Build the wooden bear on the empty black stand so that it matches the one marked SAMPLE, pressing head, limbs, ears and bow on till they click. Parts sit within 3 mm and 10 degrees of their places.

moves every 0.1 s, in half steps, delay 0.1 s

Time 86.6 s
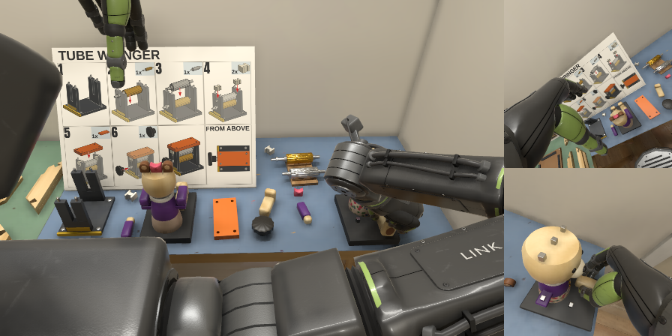C538 R562622375501594535600499500015t515533624i524562625m507563625r490543556l478542551e578549301 L460543366500600500505500400096t515512623i521394624m504394625r487393622l472396602e387515338

hold
hold
R497506499500500500500
R497508499
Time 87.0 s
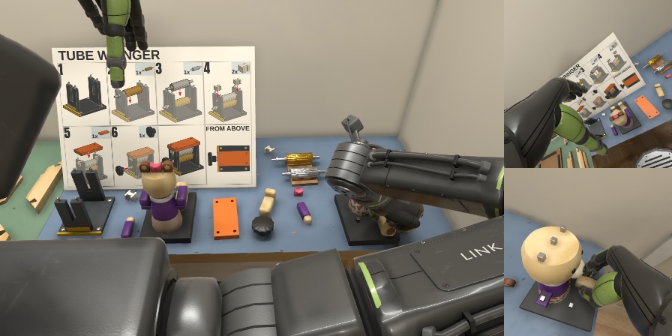C538 R562622375501594535600499500015t515533624i524561625m507563625r490543556l478542551e578549301 L460543366500600500505500400096t515512623i521394624m504394625r487393622l472396602e387515338

R497510499500500500500
R497512499501500502500
R497512499501500502500
R497512499500500500500
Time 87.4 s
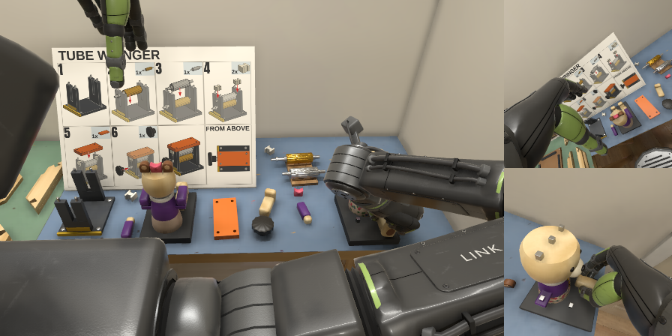C538 R562622374501593537600498500015t515533624i524561625m507563625r490543556l478542551e578550301 L460543366500600500505500400096t515512623i521394624m504394625r487393622l472396602e387515338

R497514499500500500500
R497512499
R498510501
R498508501498500501500t503528489m498482491
